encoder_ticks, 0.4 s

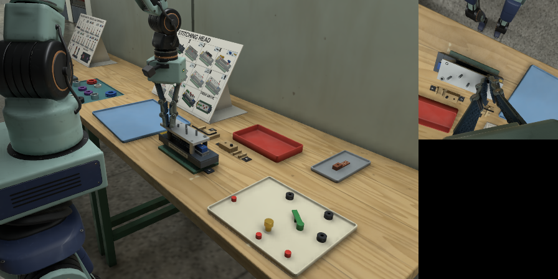R joints -48 26 -31 125 23 35 141, 392 139 106, 0 0 -100, -63 78 0, 8. Torso joints 430. Base. Camera -107 -693 522, 55 71 -45, 79 -61 1
1500,2345,1694,3466,2314,2445,3653,8,430,0,0,2048

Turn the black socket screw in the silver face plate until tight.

1476,2354,1665,3464,2338,2452,3751,0,430,0,0,2048
